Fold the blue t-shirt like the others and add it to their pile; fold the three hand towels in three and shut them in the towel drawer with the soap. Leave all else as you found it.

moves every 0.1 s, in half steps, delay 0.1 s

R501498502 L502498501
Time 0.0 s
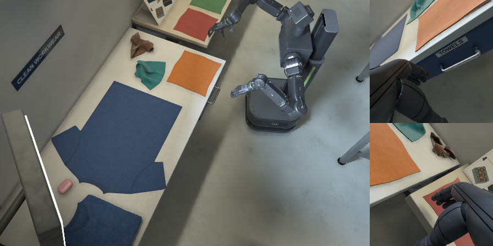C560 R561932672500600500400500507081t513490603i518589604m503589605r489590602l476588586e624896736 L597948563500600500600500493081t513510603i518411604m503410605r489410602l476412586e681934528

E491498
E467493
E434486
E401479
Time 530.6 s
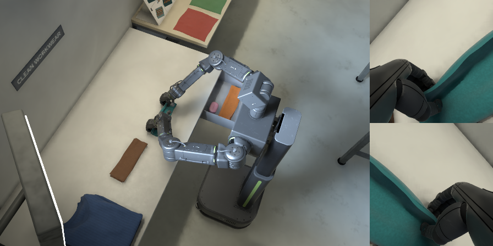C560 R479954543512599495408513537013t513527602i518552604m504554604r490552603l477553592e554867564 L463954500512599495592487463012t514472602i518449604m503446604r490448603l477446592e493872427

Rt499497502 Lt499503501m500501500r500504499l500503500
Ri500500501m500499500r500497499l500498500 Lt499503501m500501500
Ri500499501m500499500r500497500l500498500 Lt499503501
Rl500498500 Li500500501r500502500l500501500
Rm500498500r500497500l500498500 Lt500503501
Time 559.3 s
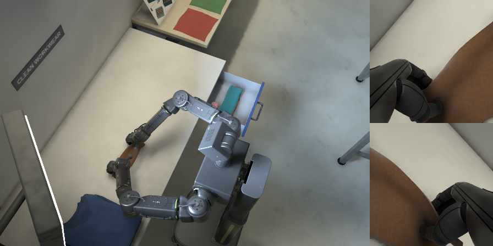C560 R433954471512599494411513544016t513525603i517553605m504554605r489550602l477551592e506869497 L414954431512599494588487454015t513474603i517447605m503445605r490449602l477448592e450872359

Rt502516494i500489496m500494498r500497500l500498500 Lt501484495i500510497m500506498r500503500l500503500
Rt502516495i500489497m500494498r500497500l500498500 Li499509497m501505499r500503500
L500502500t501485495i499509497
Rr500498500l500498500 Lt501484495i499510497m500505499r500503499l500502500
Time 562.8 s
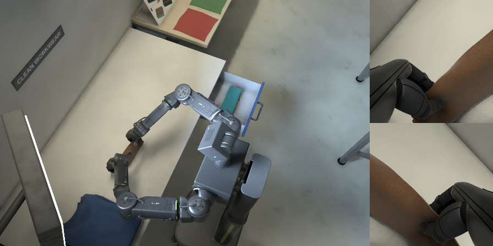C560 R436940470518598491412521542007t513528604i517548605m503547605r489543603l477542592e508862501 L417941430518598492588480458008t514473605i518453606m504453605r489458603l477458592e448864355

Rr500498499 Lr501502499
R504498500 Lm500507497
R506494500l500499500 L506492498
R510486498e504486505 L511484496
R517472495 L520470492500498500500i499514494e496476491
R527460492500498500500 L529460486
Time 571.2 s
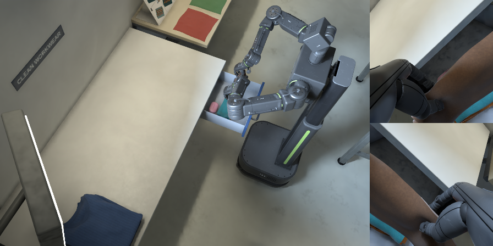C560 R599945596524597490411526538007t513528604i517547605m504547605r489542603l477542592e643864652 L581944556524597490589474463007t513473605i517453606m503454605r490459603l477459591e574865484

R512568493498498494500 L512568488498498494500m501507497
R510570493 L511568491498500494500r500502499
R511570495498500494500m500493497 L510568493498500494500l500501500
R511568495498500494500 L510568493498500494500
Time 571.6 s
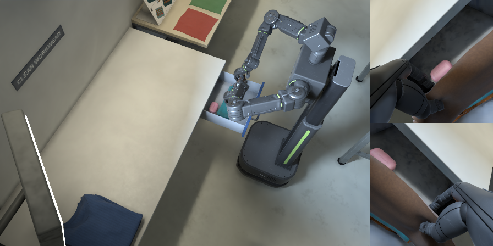C560 R600954595526596489411528537007t514528604i517547605m504547605r489542603l477542592e642870650 L583954554526596489589472464007t513474605i517454606m503454605r490459603l477459591e575871485

R509564496t501521492e495534483 L508562494e506532515
R507556495497500497500 L508554494498500496500
R505542496 L507542497
R504530498499500498500r501498500 L504530500
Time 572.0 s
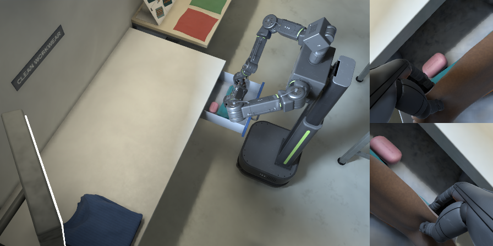C560 R601966594529595488412531536007t513528604i517547605m503546605r489542603l477542592e641876647 L584965553529595488588468464007t513474605i517454606m504454605r489459603l477460592e576876487

Ri499487495
hold
Rr500498499
Rt502522492
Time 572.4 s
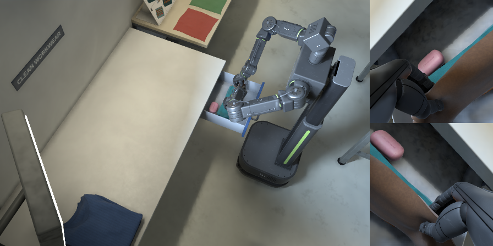C560 R601970594530595488412532536007t513528604i517547605m503546605r490541603l477542592e641879646 L585969553530595488588468464007t513474605i517454606m504454605r489459603l477460591e577879488

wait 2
R502502499i500486495m500493497l500499500 L502502499
R500504500 L500504500
R494508502t502522491r500498499 L496510502
R491514504501500502500t502523491m501492497 L491516504501500502500
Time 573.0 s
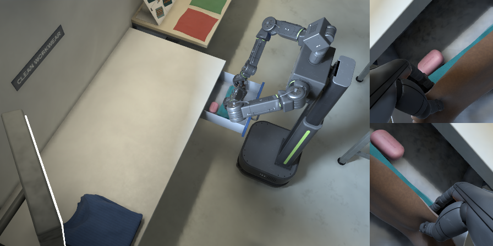C560 R601970594530595488412532536006t513528605i516547606m503546606r489541603l477541592e641879646 L585970553530595488588468464007t513474605i517454606m504454605r489459603l477460591e577879488

R487520506502500504500 L489520505503500503500
R485524506502500506500r501498500 L487524506504500505500
R483526507502500506500i501486494l500499500 L487524506
R483526507502500506500t502524491 L485524506502500506500
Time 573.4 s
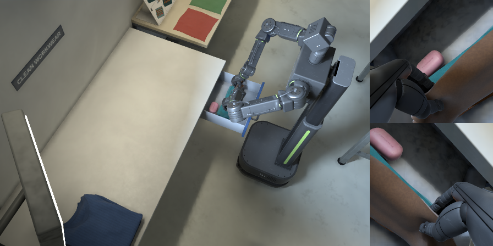C560 R599973595528595489412530536006t513527605i516547606m503545606r489541603l477541592e641881645 L583973554528595489588470464007t513474605i517454606m504454605r489459603l477460591e578881489

R483528507501500508500 L483526507503500507500
R482528510505500511500 L483528507505500511500
R482526508506500513500 L482528508506500513500
R484526509506500513500i496486495m501492496e498518486 L484526509506500513500
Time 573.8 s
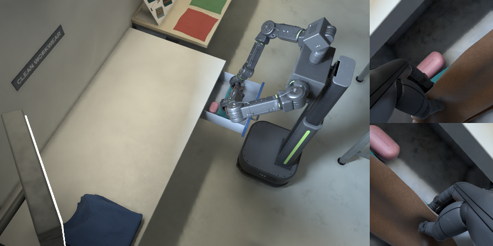C560 R596978596524597490411526536006t515528605i520546606m503546606r489541604l477540592e641884643 L580978555524596490589474463007t513474605i517454606m504454605r489459603l477460591e579884490

R484522509506502513500 L485524506506498513500
R488522507506500513500i497485494m500491496 L489520505506498513500
R491518504 L493516503
R494512501501500508500 L494510502503500507500
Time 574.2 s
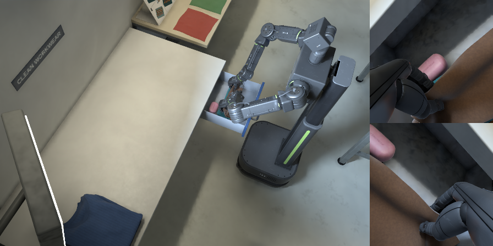C560 R593982598518598493409519537006t513528605i517547606m503545606r489540603l477540592e641887641 L577982556518598493591481463007t513473605i517453606m504454606r489459603l477460591e580887491

Ri500484494 L496506502
R500502500
Rt502524491
Rt500525490 L502500499501500502500
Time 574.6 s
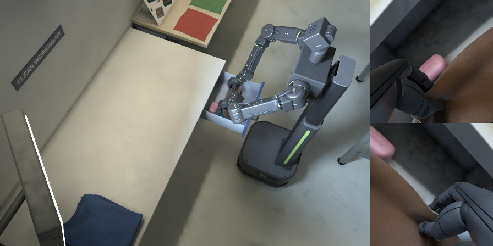C560 R592983598515599493409517537006t515527605i521545606m502545606r489540603l477540592e641888640 L576983557516599494591483463007t513473605i517453606m504454606r489459603l477460591e581888491

Ri495486494
hold
hold
Ri499484494r500498499
hold
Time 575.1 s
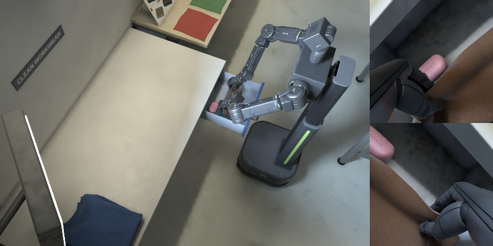C560 R592983598515599493409517537006t513528605i516547607m502545606r490540603l477540592e641888640 L576983557516599494591483463007t513473605i517453606m504454606r489459603l477460591e581889491

Rt502524491i501485494r500499499l500501500 L500498500t502477491i499513495r500502500l500499500
R503496501t501512496i503494498m501502499r499509501l496509502 L500496500t500488496i500502499m500498499r499492502l498491502e496494506
R503492501503500501500t500491500i503515501m501519500r499521502l497522502 L497494499t499509500i501484501m500482501r499481501l498480503
R502488504t499477499i503525499m501528499r500532500l500529500 L497492499t499522500i501478500m500478500r499468500l499470500
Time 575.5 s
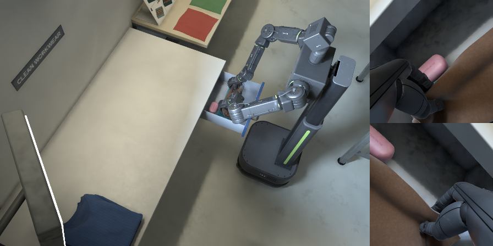C560 R592983598515599493409517537006t513528605i515547607m502546606r489542603l476542593e641888640 L576983557516599494591483463008t513473605i517453606m504453606r489457604l476457592e581888491

R502484504t499474499i502523498m501525498r501523499l503525498 L495490498498500501500t499525499i500474498m500476499r501478499l503478499
R501484502t499482499i501517498m501514499l503516497 L495488498t500517499i500484498m500486498r502489498l502485497
R500486500t500493500i500507499r501506498l502508498 L496490500t500506499i500493499m500493499r502494498l502493498
Rt500499500m500501500 Lt500501500m500499500l500495499
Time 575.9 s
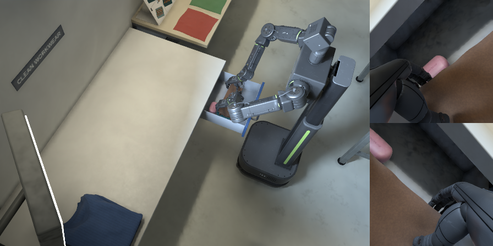C560 R592981598515599494409516538056t513505604i518572605m504574605r489571603l476573592e642887641 L575982556515599494591484463056t512495604i518426605m504427605r489430603l476428593e580887492

Rt500501500r500503499 Ll501498500
L500498500l500499500
hold
hold
hold
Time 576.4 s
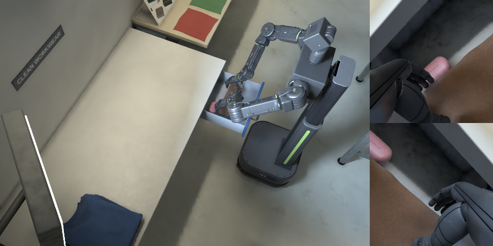C560 R592980598515599494409516537058t513504604i518574605m504575605r489575602l477577591e641887642 L575981557515599494591483463059t512496604i518425605m504426605r490425602l477423591e580887492

L502498499
R500494500 L502492499501500502500
R498486501 L500484500
R496470500 L500468504
R494456501e491470510 L499452507
R493442503 L496436506
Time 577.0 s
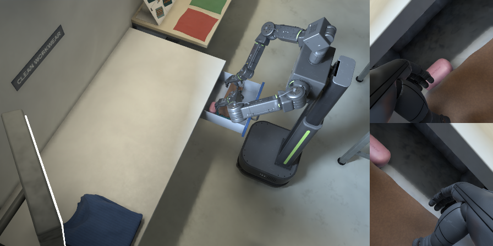C560 R591978598515599494409516537058t513504604i518574605m504575605r489575602l477577591e641886642 L575978557515599494591484463059t512496604i518425605m504426605r490425602l477423591e580886491

R493432505 L494426502500502500500e483454486
R497428503 L496422500e483450486
R500424504 L497420497e484448483
R501422506 L498420490e487448475
